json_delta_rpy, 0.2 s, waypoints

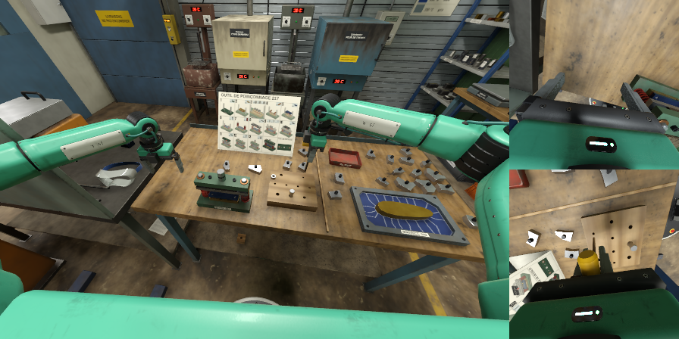R 661 -192 160, -1 1 -100, -99 10 1, 19. L 603 391 115, 0 -1 -100, 7 -100 1, 110. Base. Head 3 46. Camera 137 5 618, 69 4 -72, 5 -100 0

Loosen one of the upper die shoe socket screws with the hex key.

{"right": {"position": {"x": -7.9, "y": 22.7, "z": 21.5}, "rotation": {"roll": -0.3, "pitch": 0.0, "yaw": -8.7}, "grip": 0.10}, "left": {"position": {"x": -0.3, "y": -0.5, "z": 0.4}}, "base": {"forward": 0.0, "left": 0.1, "turn_left": 0.0}, "head": {"pan": 0.1, "tilt": 0.0}}
